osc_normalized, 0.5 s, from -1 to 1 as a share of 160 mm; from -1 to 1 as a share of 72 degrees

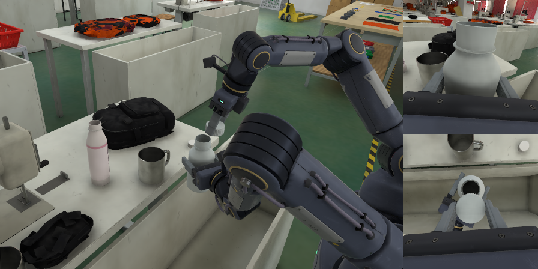R 518 61 251, 29 1 -96, 5 -100 0, 49. L 565 52 119, 86 -50 -11, -50 -87 0, 75. Camera 205 695 647, 41 -75 -52, -84 -53 9

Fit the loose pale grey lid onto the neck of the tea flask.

[0.182, 0.001, -0.171, 0.001, -0.005, 0.007, 0.18, 0.000, 0.000, 0.000, 0.000, 0.000, 0.000, -0.25]
